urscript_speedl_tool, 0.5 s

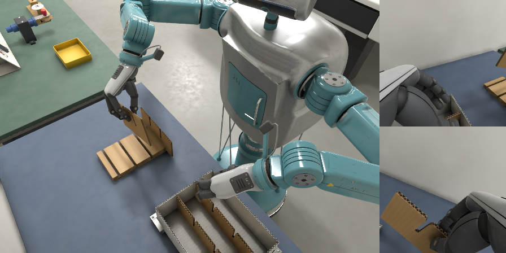R -164 584 525, 23 91 -35, -82 -1 -57, 2, tips 15 37 124, 21 53 125, 4 54 125. L 52 600 336, -32 80 51, 84 -1 55, 28, tips 15 -26 124, 21 -68 125, 4 -68 125. Base. Camera 811, 0 77 64, 100 0 0

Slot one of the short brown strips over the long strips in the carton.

speedl(in_tool([0.077, -0.048, 0.001, -0.03, 0.73, 0.04]), a=5) # right
rq_move(255) # right
set_thumb([0.000, 0.000, 0.000]) # right
set_index([0.000, 0.000, 0.000]) # right
set_middle([0.000, 0.000, 0.000]) # right
speedl(in_tool([0.061, -0.010, 0.018, -0.03, 0.70, 0.02]), a=5) # left
rq_move(177) # left
set_thumb([0.000, 0.002, 0.000]) # left
set_index([0.000, -0.002, 0.000]) # left
set_middle([0.000, -0.002, 0.000]) # left
set_base([0.000, 0.000, 0.000])
